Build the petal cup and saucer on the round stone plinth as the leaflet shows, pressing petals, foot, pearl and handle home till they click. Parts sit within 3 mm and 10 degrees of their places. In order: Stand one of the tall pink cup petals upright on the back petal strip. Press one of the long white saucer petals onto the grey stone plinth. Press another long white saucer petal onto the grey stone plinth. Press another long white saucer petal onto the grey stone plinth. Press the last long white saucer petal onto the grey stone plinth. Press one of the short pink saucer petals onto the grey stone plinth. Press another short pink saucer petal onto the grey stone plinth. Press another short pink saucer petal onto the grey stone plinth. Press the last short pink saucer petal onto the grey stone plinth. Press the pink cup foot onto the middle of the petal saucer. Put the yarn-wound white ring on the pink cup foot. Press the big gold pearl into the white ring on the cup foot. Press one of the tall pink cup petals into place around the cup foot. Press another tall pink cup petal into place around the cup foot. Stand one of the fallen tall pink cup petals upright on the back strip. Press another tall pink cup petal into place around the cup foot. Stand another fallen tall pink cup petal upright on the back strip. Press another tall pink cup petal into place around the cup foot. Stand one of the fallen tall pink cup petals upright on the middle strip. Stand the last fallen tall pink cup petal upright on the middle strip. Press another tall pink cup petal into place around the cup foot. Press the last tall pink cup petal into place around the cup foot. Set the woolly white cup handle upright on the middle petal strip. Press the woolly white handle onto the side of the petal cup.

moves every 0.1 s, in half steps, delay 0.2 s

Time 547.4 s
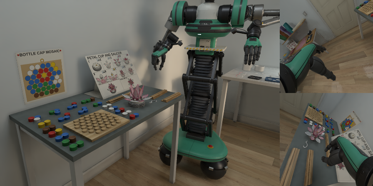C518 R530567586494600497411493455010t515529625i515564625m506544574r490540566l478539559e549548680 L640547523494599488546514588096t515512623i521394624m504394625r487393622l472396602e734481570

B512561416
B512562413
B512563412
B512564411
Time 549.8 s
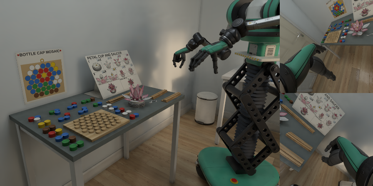C518 R565567604494600504414493551010t515529625i515564625m506544574r490540566l478539559e651548639 L571547478486599498599514509096t515512623i521394624m504394625r487393622l472396602e664481425

B528539500
B533546499
B537551499
B540555499
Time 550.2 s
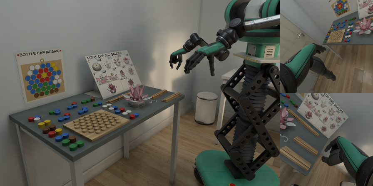C518 R555567590494600504414493551010t515529625i515564625m506544574r490540566l478539559e641548623 L561547463486599499599514509096t515512623i521394624m504394625r487393622l472396602e654481409

B542557499
B543559499
B543559499
B542557499
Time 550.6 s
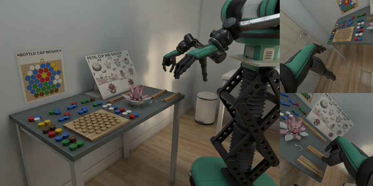C518 R540567567494600504414493551010t515529625i515564625m506544574r490540566l478539559e625548600 L545547440486599499599514508096t515512623i521394624m504394625r487393622l472396602e638481385

B540554499
B536550499
B532545499
B528538499
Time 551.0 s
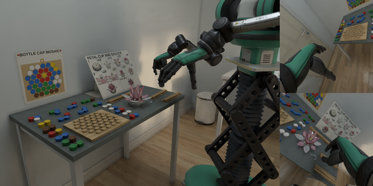C518 R524567543494600504415493551010t515529625i515564625m506544574r490540566l478539559e610548577 L529547416487599499599514508096t515512623i521394624m504394625r487393622l472396602e622481362

B523531499
B517523499
B510515500
hold
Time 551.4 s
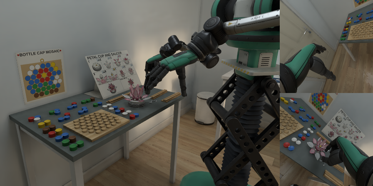C518 R513568527495600504415493552010t515529625i515564625m506544574r490540566l478539559e602548563 L518548400487599499599513508096t515512623i521394624m504394625r487393622l472396602e613481349

hold
hold
hold
hold
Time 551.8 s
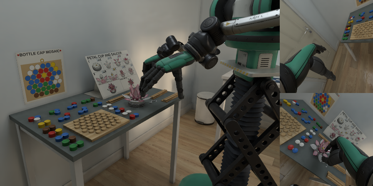C518 R513567525494600504415493552010t515529625i515564625m506544574r490540566l478539559e601548561 L518547399486599499599514508096t515512623i521394624m504394625r487393622l472396602e612481347

hold
hold
hold
hold
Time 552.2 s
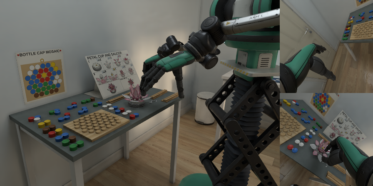C518 R512567525494600504415493552010t515529625i515564625m506544574r490540566l478539559e601548561 L518547398486599499599514508096t515512623i521394624m504394625r487393622l472396602e612481347

Rt500499500i499503501
Rt500489502i499514503
Rt500474502i499527502
Rt500464499i499531499
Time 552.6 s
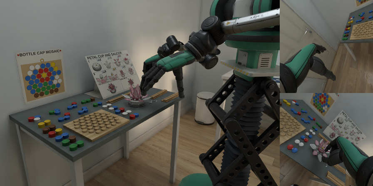C518 R513567526494600504415493552014t515527625i515568626m506544574r490540566l478539559e601548561 L518547399486599499599514508096t515512623i521394624m504394625r487393622l472396602e612481347

Rt501469497i501528496
hold
Rt500492498
hold
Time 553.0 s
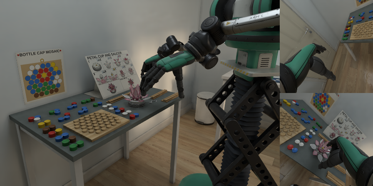C518 R513567526494600504415493552068t515491624i515603624m506544574r490540566l478539559e601548561 L518547399486599499599514508096t515512623i521394624m504394625r487393622l472396602e612481347

Ri500499500
R501502502500498500500t500506501i500494501
R504508507500494500500t500511501i500489501
R506514513500488500500t500512501i500486498
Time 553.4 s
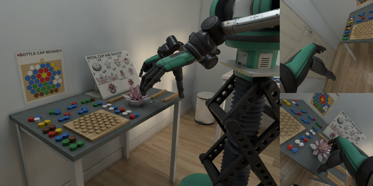C518 R513568526494600504414493551069t515489623i515603624m506544574r490540566l478539559e601548562 L518547399486599499599514508096t515512623i521394624m504394625r487393622l472396602e612481347

R507520518500482500500t500511499i500486493
R509526524500476497500t500511493i500487485
R511532530500472497500t500512485i501488485
R515536534500464497500t501511484i501490490
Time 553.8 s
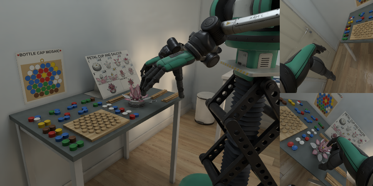C518 R514572529495600504409493541044t515505623i515584618m506544574r490540566l478539559e606546568 L518547399486599499599514508096t515512623i521394624m504394625r487393622l472396602e612481347

R517540540500456497500t501509488i502490496
R520544546500450497500t501511494i501491499
R519550549500444497500t501510498i502488500
R521552550500440497500t501512499i500495500
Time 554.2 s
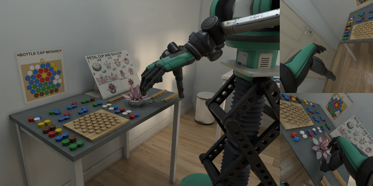C518 R517580537496600503401495513024t516518607i517571608m506544574r490540566l478539559e614535581 L518547399486599499599514508096t515512623i521394624m504394625r487393622l472396602e612481347

R522552552500440497500t501508500i500495500
R522552552502440499500i500497500
R521554550502438499500i500499499
R519552549502444499500t499495499i500498499m500500499r500500499l501500499
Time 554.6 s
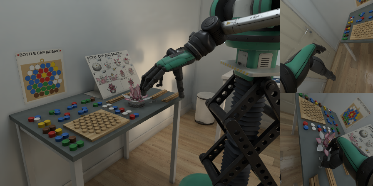C518 R521590547496600503405497470009t518530606i518564608m506544574r490540566l478539559e615516596 L518547399486599499599514508096t515512623i521394624m504394625r487393622l472396602e612481347

R515548547502452499500t500498500i500499500m499500500r500500501l501500500
R512546542502460499500t500501500i500500501m499500500
R508542535503466500500t500502500i500501500m500500499r500500499
R506538523503472500500t500501500i500499500m501500500r499500500
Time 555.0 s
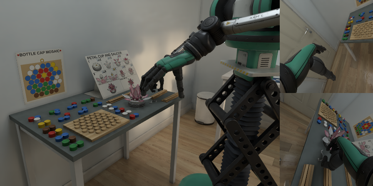C518 R524600556496600503421499438010t517528606i518562608m506544574r490540566l479539559e605503601 L518547399486599499599514508096t515512623i521394624m504394625r487393622l472396602e612481347

R505530512502478499500t500501500
R502522506500484500500t500501500i500498500m500500499r500500499l500500499
R501512502500490500500t500502500i500499500m500500501r500501500l500500501
R503508500i500499500m499500500r500500499l500500499
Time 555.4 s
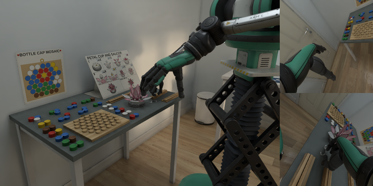C518 R525606559496600503432499426008t517530606i518562608m507543574r490540566l479539559e604508599 L518547399486599499599514508096t515512623i521394624m504394625r487393622l472396602e612481347

R500502500t500502500i500501500m500500501r500500501l500500501
hold
hold
hold
Ri500499500
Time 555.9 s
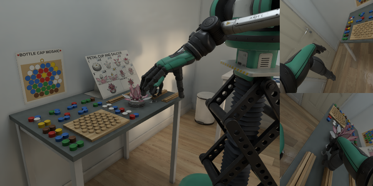C518 R525608559496600502434499425006t517532606i518562608m506543574r490540566l479539560e605509599 L518547399486599499599514508096t515512623i521394624m504394625r487393622l472396602e612481347

R499500498e506508498
Re519524492
R500500497e531538485
Re535544479
R499498498501498502500e537550472
Re539556465
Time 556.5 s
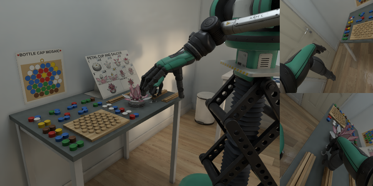C518 R525608559496600502434499425005t517532606i518562608m506543574r490540566l479539560e610516596 L518547399486599499599514508096t515512623i521394624m504394625r487393622l472396602e612481347

Re538560458
R497500500e535562451
Re529564445
R497498500e524562438
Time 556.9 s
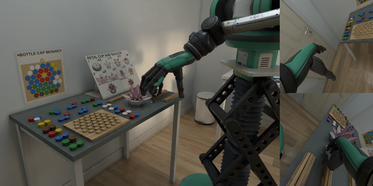C518 R525608559495600503434499425005t517532606i518562608m506543574r490540566l479539560e617528588 L518547399486599499599514508096t515512623i521394624m504394625r487393622l472396602e612481347

Re521560434
R497498500e512556430
Re506538451
hold
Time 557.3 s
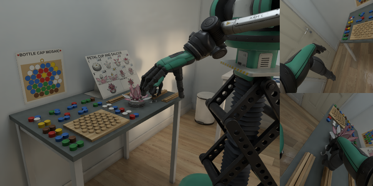C518 R525608559495600502434499425005t517532606i518562608m506543574r490540566l479539560e622540575 L518547399486599499599514508096t515512623i521394624m504394625r487393622l472396602e612481347

hold
hold
R498504501
R498512501501496502500
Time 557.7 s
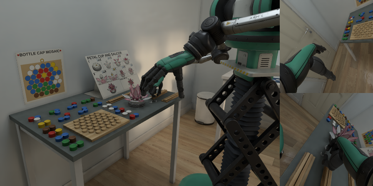C518 R525608559496600502434499425005t517532606i518562608m506543574r490540566l479539560e622542572 L518547399486599499599514508096t515512623i521394624m504394625r487393622l472396602e612481347

R498522501
R498528501500496500500
R499528498
R500524500
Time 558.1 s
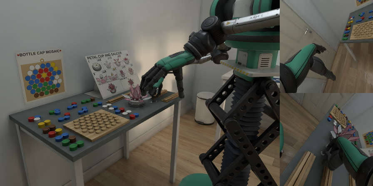C518 R524611559495600503436499423005t517532606i518562608m506543574r490540566l479539560e620543572 L518547399486599499599514508096t515512623i521394624m504394625r487393622l472396602e612481347

R500518500
R500512500
R500506500
hold
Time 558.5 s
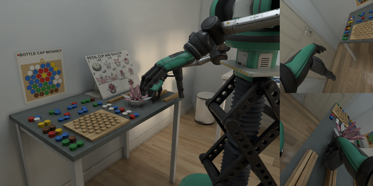C518 R524615559495600503436499423005t517532606i518562608m506543574r490540566l479539560e619544571 L518547399486599499599514508096t515512623i521394624m504394625r487393622l472396602e612481347

hold
hold
R500502500
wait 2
Ri500501500
hold
R502502499
R502502499i499501501
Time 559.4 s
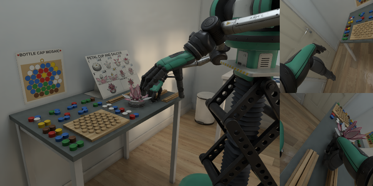C518 R524616559495600503436499423005t517532606i518561607m506543574r490540566l479539560e619544570 L518547399486599499599514508096t515512623i521394624m504394625r487393622l472396602e612481347

hold
R500502500
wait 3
Ri499501502
Rt500505500i500496501
hold
Ri500495500
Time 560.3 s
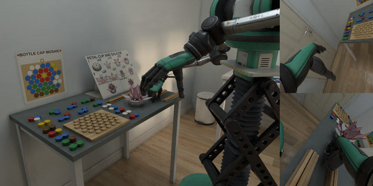C518 R524616559495600502436499423005t517533606i518561607m506543574r490540566l479539560e619544570 L518547399486599499599514508096t515512623i521394624m504394625r487393622l472396602e612481347

Ri500495500
Ri500495500
Rt500501500
Rt500498500i500499500
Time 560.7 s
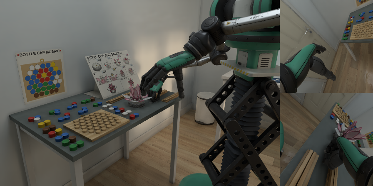C518 R524616559495600502436499423000t517537606i519556608m506543574r490540566l479539560e619544570 L518547399486599499599514508096t515512623i521394624m504394625r487393622l472396602e612481347

Rt500500498i500498498m500500498r500500498l500500498
Rm500500497r500500497l501500497
R501500502t501503499i501497499m500500497
R501494502i500498500m500500497r500500497l501501497
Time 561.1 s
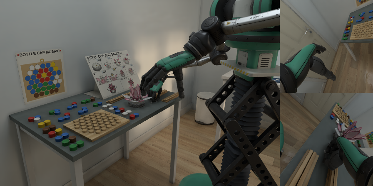C518 R524616559495600502436499423000t517536606i519555607m507543573r490540565l478539559e619544570 L518547399486599499599514508096t515512623i521394624m504394625r487393622l472396602e612481347

R501486502m500500497r500500497
R500480500m500500497l500500498
R499480498t500502499i501497499m500500497r500501498l500501498
R499482498
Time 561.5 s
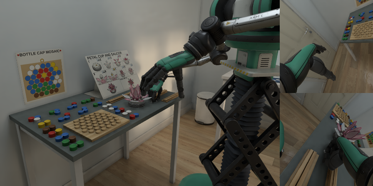C518 R525615559495600503436499423000t518537606i519555608m507544569r490540562l479540555e620543571 L518547399486599499599514508096t515512623i521394624m504394625r487393622l472396602e612481347

R500488500
Ri500498499r500501500
R500498500m500500501l500500501
hold
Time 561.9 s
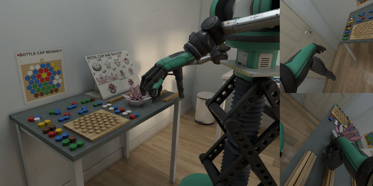C518 R524612559495600503436499423000t518537606i519554608m507544567r490541560l479541554e620543572 L518547399486599499599514508096t515512623i521394624m504394625r487393622l472396602e612481347

hold
hold
R501492502
R500484503
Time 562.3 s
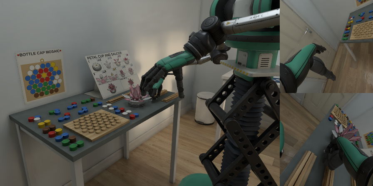C518 R524611559495600503436499423000t518537606i519554608m507544568r490541560l478541555e620543572 L518547399486599499599514508096t515512623i521394624m504394625r487393622l472396602e612481347

R505476509
R509472514500502497500
R510474518498512491500
R507478518494524484500
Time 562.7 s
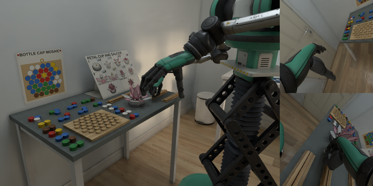C518 R525607561496600503436500423000t518537606i519554608m507544568r490541560l478541555e621541574 L518547399486599499599514508096t515512623i521394624m504394625r487393622l472396602e612481347

R507482521494534477500
R506482523491540471500t500501500i501497498
R507482528489546468500
R511482530485550466500
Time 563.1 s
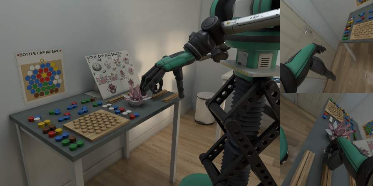C518 R527603564511599498421507439000t518537606i519554608m507544568r490541560l478541555e621540575 L518547399486599499599514508096t515512623i521394624m504394625r487393622l472396602e612481347

R510482531482552466500
R511484530479554465500
R513488531478554467500
R513490531477554469500
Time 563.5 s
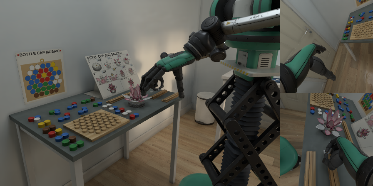C518 R530599570530593478408523468000t518537606i519554608m507544568r490541560l478541555e619540576 L518547399486599499599514508096t515512623i521394624m504394625r487393622l472396602e612481347

R513490531474552472500
R514488533473552473500
R517490533470554473500
R518492532470554476500
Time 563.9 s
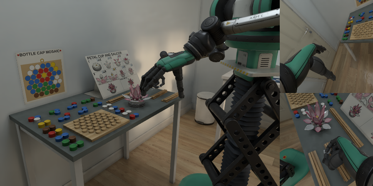C518 R533597575535579449408539498000t518537606i519554608m507544568r490541560l478541555e618540576 L518547399486599499599514508096t515512623i521394624m504394625r487393622l472396602e612481347

R518494532467552478500
R520494530466552481500
R520494530465554482500
R521494529464554485500
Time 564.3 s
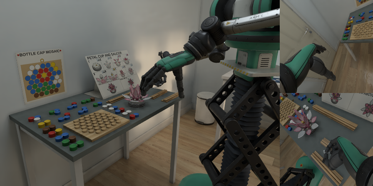C518 R536594580521559422419555520000t518537606i519554608m507544568r490541560l478541555e620541574 L518547399486599499599514508096t515512623i521394624m504394625r487393622l472396602e612481347

R521494529463552486500
R524496529463552489500
R525498531462552492500
R525500531462552495500
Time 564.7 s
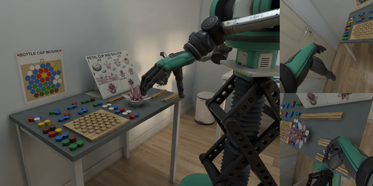C518 R540592586493535407435570531000t518537606i519554608m507544568r490541560l478541555e623543570 L518547399486599499599514508096t515512623i521394624m504394625r487393622l472396602e612481347

R524500529463548496500
R523502525467544498500
R519508523476534499500
R517516520484522500500
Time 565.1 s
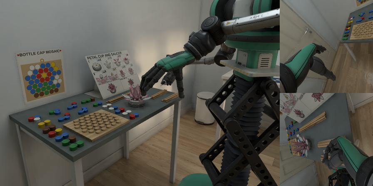C518 R544592592458510410450580532000t518537606i519554608m507544568r490541560l478541555e627546564 L518547399486599499599514508096t515512623i521394624m504394625r487393622l472396602e612481347

R510522515491512502500
R505524506
R500518500500500500500
R500510500
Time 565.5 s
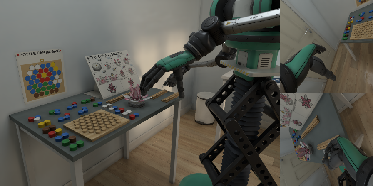C518 R546595595451504413451582531000t518537606i519554608m507544568r490541560l478541555e627546563 L518547399486599499599514508096t515512623i521394624m504394625r487393622l472396602e612481347

R500504500
hold
hold
R502502499500502500500
R506504498499506498500
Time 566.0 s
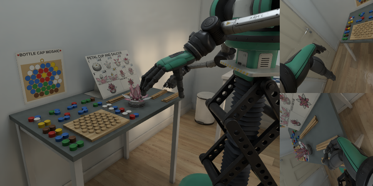C518 R546597595452505412452582531000t518537606i519554608m507544568r490541560l478541555e626546563 L518547399486599499599514508096t515512623i521394624m504394625r487393622l472396602e612481347

R509504495499510498500
R509506495497510500500
R507506496497508500500
R502504499
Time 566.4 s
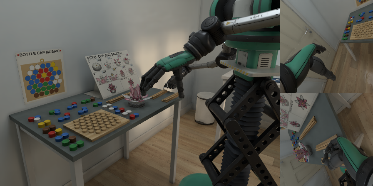C518 R547598594447504415454583533000t518537606i519554608m507544568r490541560l478541555e629547561 L518547399486599499599514508096t515512623i521394624m504394625r487393622l472396602e612481347

R500504500
R498506501
R498504501
R497504500
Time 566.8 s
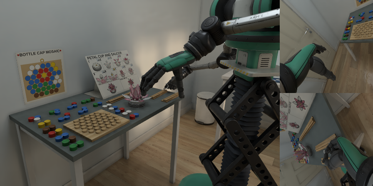C518 R547599594446504416455583533000t518537606i519554608m507544568r490541560l478541555e629547560 L518547399486599499599514508096t515512623i521394624m504394625r487393622l472396602e612481347

R498504501
R498504501
R500500500
hold
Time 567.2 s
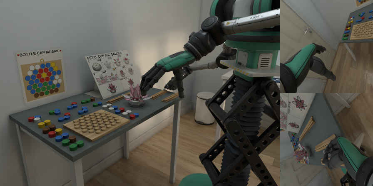C518 R547599594446504416455583533000t518536607i520553607m507544568r490541560l478541555e628548560 L518547399486599499599514508096t515512623i521394624m504394625r487393622l472396602e612481347

hold
hold
hold
hold
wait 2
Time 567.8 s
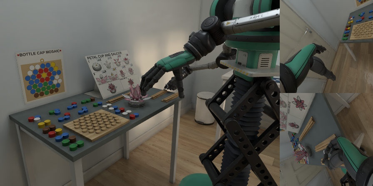C518 R547599594446504416455583533000t518536607i520553607m507544568r490541560l478541555e628548560 L518547399486599499599514508096t515512623i521394624m504394625r487393622l472396602e612481347

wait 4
R498502501
hold
R500500500
Rt501503499i500499500
hold
hold
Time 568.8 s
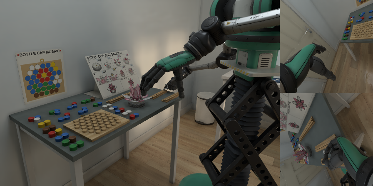C518 R547600594446504416455583533000t518536607i520553607m507544568r490541560l478541555e628548560 L518547399486599499599514508096t515512623i521394624m504394625r487393622l472396602e612481347

hold
Ri500499499
hold
R500498500
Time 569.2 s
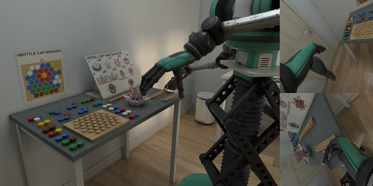C518 R547599594446504416455583533000t518536607i519554608m507544568r490541560l478541555e628548560 L518547399486599499599514508096t515512623i521394624m504394625r487393622l472396602e612481347

R500496500t500504498i500498499
R500496500499500498500
R502496499
R503498497
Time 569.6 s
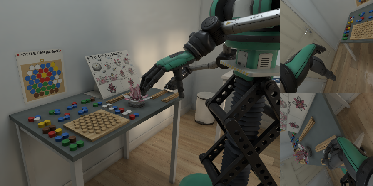C518 R547599594446504416455583533000t518537607i519554608m507544568r490541560l478541555e628547560 L518547399486599499599514508096t515512623i521394624m504394625r487393622l472396602e612481347

hold
hold
hold
R500500500501500502500
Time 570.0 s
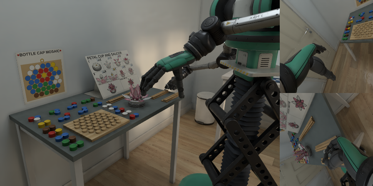C518 R547599594446504416455583533000t518537606i519554608m507544568r490541560l478541555e629547560 L518547399486599499599514508096t515512623i521394624m504394625r487393622l472396602e612481347

R502502499504500505500
R503504497506502508500
R505504496506502508500
R503504497506502508500
R503504497505500506500
